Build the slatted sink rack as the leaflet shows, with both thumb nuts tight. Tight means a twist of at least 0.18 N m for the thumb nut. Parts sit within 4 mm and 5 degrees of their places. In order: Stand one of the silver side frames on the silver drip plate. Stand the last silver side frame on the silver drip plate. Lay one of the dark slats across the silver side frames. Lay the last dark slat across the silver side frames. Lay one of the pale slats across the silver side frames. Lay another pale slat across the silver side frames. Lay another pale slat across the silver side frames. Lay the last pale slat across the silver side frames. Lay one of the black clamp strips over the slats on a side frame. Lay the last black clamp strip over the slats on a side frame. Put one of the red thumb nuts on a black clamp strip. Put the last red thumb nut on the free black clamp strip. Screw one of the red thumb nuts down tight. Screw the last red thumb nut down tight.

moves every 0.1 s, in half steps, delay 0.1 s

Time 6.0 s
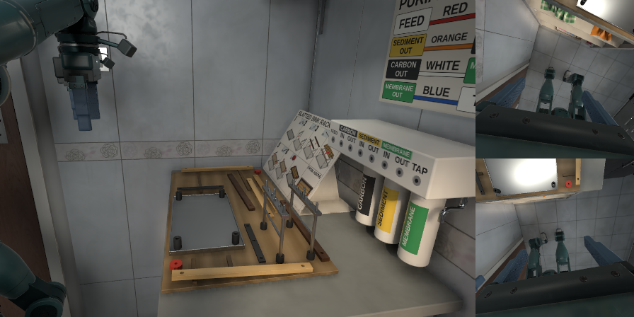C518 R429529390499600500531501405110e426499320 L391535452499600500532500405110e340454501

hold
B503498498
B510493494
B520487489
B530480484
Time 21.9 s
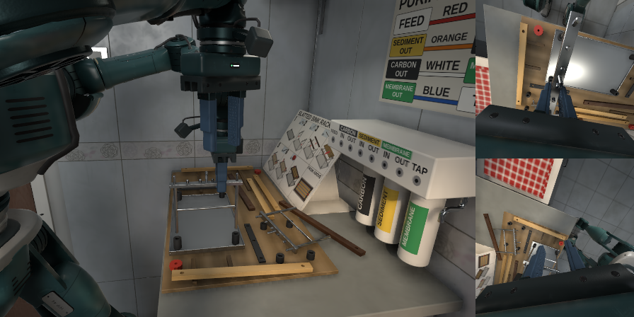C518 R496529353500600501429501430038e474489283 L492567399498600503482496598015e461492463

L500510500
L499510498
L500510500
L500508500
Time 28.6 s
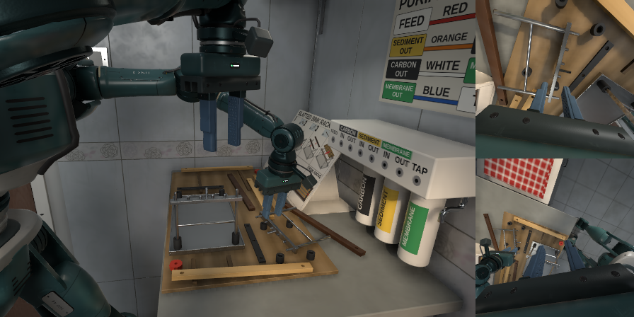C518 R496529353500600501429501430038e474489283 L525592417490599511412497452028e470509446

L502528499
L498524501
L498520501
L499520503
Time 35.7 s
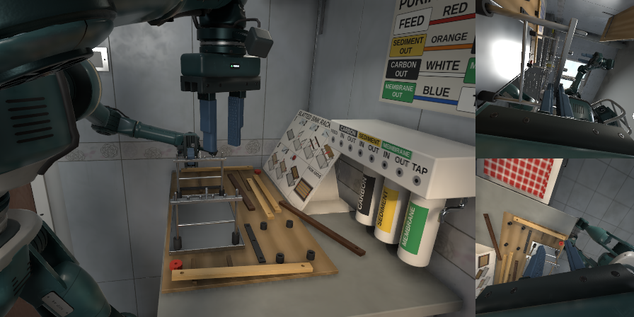C518 R496529353500600501429500430038e474489283 L466569458516500401501400500007e387549496

L500510500e501520488
L500510500e501518488
L500510500e502516490
L500510500e502516490
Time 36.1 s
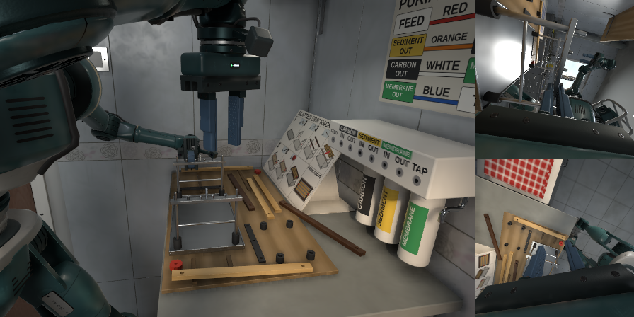C518 R496529354500600501429501430038e474489283 L466571458516500401500400500007e387552495

L499512498
L499500498
hold
L500500500
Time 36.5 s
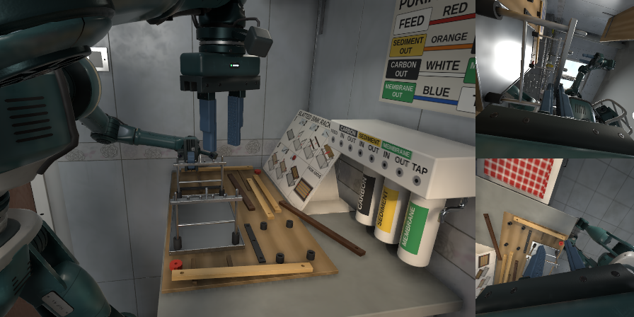C518 R496529353500600501429501430038e474489283 L466572458516500401500400500007e387554493

hold
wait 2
L500500500500500500524
hold
hold
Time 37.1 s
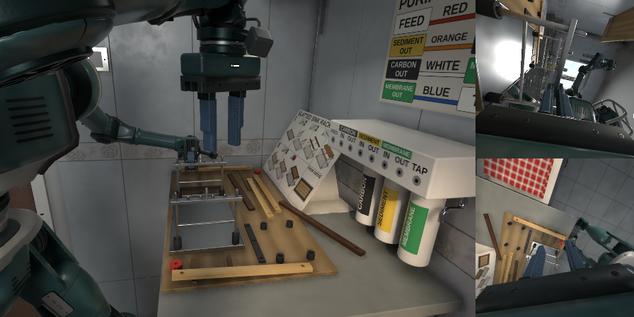C518 R496529353500600501429501430038e474489283 L466572458516500401501400500013e387554493

hold
hold
hold
L499500507
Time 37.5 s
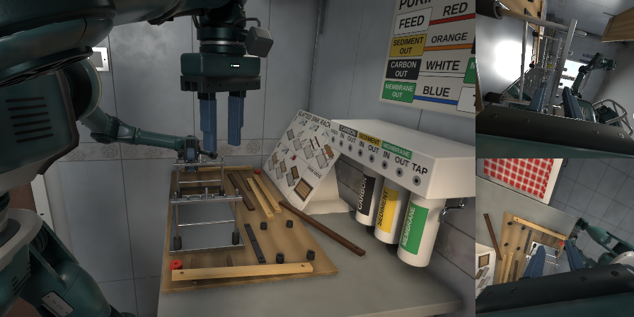C518 R496529353500600501429501430038e474489283 L466572458516500401501400500031e387554493

L495500527e503490507
L496500538505504497500
L500502531512510492500
L503504525518514487500
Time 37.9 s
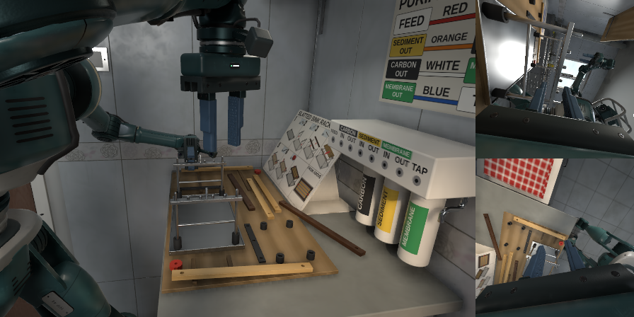C518 R496529354500600501429501430038e474489283 L466572464514503401499400497031e390552495

L509506527523518484500
L511508528526520485500
L516508528526522485500
L522510527525522483500
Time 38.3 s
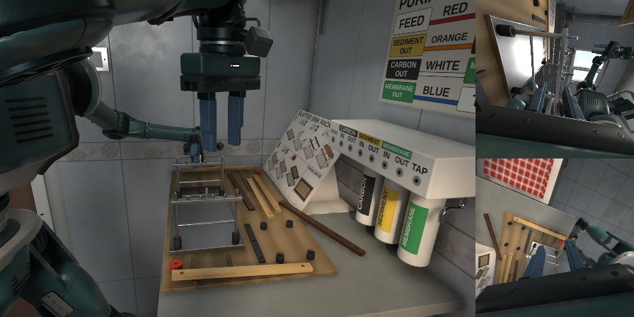C518 R496529353500600501429501430038e474489283 L468574470501519402486403481031e400550496

L526510525525520483500e555482502
L527510524525520483500e550470507
L528510526527520482500e550466507
L530512525527520482500e550468502
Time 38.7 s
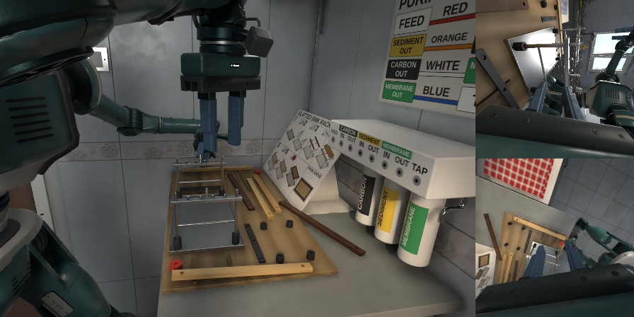C518 R496529353500600501429501430038e474489283 L474576476490538408469411466031e412545497

L532512525526520485500e550470498
L532514525526520485500e547474495
L534514524525520483500
L534514524527520482500
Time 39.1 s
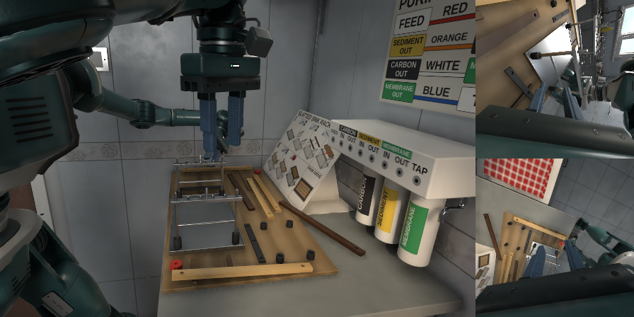C518 R496529353500600501429501430038e474489283 L481579481482557420452424456031e423539496

L533516522527520482500
L531516523525520483500
L531516523525520483500
L531518523527520482500
